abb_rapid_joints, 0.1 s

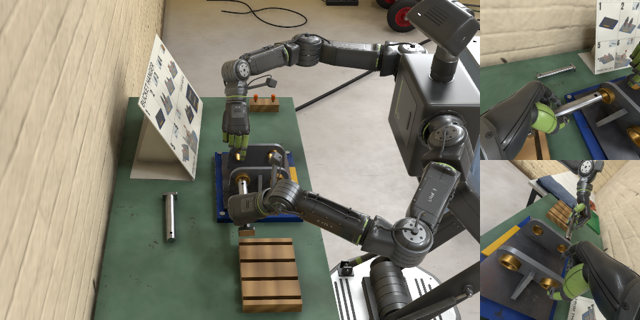R joints 90 15 -83 59 115 -71 -50, 559 17 963, -1 1 -100, -2 100 1, 42, tips 15 8 124, 15 85 126, 6 43 74, -10 40 66, -21 40 59. L joints 64 60 -59 91 92 -55 35, 557 249 935, -10 -58 -81, -99 4 10, 9, tips 17 -30 124, 15 -63 125, 7 -45 63, -10 -43 56, -22 -41 51. Torso joints 366. Base. Camera 646 1501 2072, -4 -79 -61, -100 3 3
T_ROB_R: MoveAbsJ [90.3,14.8,-82.9,59.5,114.9,-70.8,-49.8], vmax, fine, tool0;
T_ROB_R: g_MoveTo 41.6;
T_ROB_R: Set_thumb [15.3,7.7,124.4];
T_ROB_R: Set_index [15.2,85.0,125.7];
T_ROB_R: Set_middle [6.2,43.5,74.3];
T_ROB_R: Set_ring [-9.8,40.0,66.3];
T_ROB_R: Set_little [-21.2,39.5,59.3];
T_ROB_L: MoveAbsJ [64.3,60.4,-58.9,91.1,91.6,-55.3,34.6], vmax, fine, tool0;
T_ROB_L: g_MoveTo 9.1;
T_ROB_L: Set_thumb [17.2,-29.9,124.5];
T_ROB_L: Set_index [15.2,-63.1,125.4];
T_ROB_L: Set_middle [6.7,-45.0,62.6];
T_ROB_L: Set_ring [-10.1,-43.1,55.9];
T_ROB_L: Set_little [-21.6,-41.5,51.2];
Set_torso [366.2];
Set_base [0.0,0.0,0.0];

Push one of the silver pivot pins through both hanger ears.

T_ROB_R: MoveAbsJ [90.3,14.9,-82.9,59.6,114.9,-70.8,-49.7], vmax, fine, tool0;
T_ROB_R: g_MoveTo 41.1;
T_ROB_R: Set_thumb [15.2,8.0,124.4];
T_ROB_R: Set_index [15.3,84.8,125.6];
T_ROB_R: Set_middle [6.0,43.7,73.9];
T_ROB_R: Set_ring [-9.9,40.0,66.0];
T_ROB_R: Set_little [-21.8,39.7,58.8];
T_ROB_L: MoveAbsJ [64.4,60.4,-58.8,91.2,92.0,-55.6,34.1], vmax, fine, tool0;
T_ROB_L: g_MoveTo 0.0;
T_ROB_L: Set_thumb [19.2,-54.9,115.5];
T_ROB_L: Set_index [19.9,-37.7,115.5];
T_ROB_L: Set_middle [6.7,-45.1,62.6];
T_ROB_L: Set_ring [-10.3,-43.5,55.7];
T_ROB_L: Set_little [-21.1,-41.4,51.2];
Set_base [0.0,-0.1,0.0];
